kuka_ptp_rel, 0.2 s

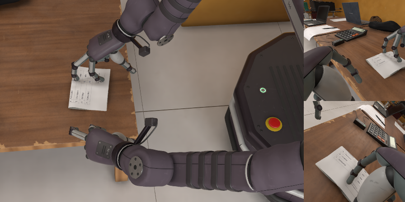R joints -31 73 -31 93 -6 -12 22, 683 -93 331, -2 0 -100, 99 11 -2, 108, tips 16 -36 132, 21 53 141, 4 120 141, -8 24 71, -22 27 64. L joints 39 76 29 84 -132 -17 85, 694 106 343, -9 -61 -79, -93 33 -14, 109, tips 16 37 131, 21 -53 141, 4 -121 141, -8 -24 71, -21 -27 64. Torso joints 152. Camera 730 756 1400, -13 -57 -81, -99 13 6

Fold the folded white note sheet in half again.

L: PTP_REL {A1 0.02, A2 0.00, A3 -0.03, A4 -0.03, A5 0.00, A6 -0.05, A7 -0.01}
L: GRIP(109.1)
